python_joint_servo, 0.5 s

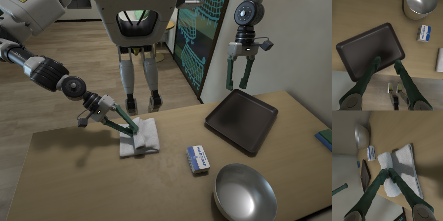R joints 87 47 -72 99 -31 -7 -41, 674 -136 917, 47 68 -57, -4 -63 -78, 7. L joints 144 42 -112 108 -69 -3 -28, 642 295 1043, 37 -3 -93, -5 -100 1, 45. Torso joints 434. Camera 1045 -147 1429, -64 24 -73, 28 96 7
right.servo_j([1.511, 0.827, -1.261, 1.736, -0.542, -0.118, -0.722])
right.gripper.move(0.007)
left.servo_j([2.512, 0.737, -1.963, 1.883, -1.196, -0.059, -0.490])
left.gripper.move(0.045)
torso.move(0.434)

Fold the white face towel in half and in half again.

right.servo_j([1.437, 0.835, -1.255, 1.695, -0.445, -0.048, -0.777])
right.gripper.move(0.008)
left.servo_j([2.512, 0.736, -1.963, 1.882, -1.197, -0.059, -0.489])
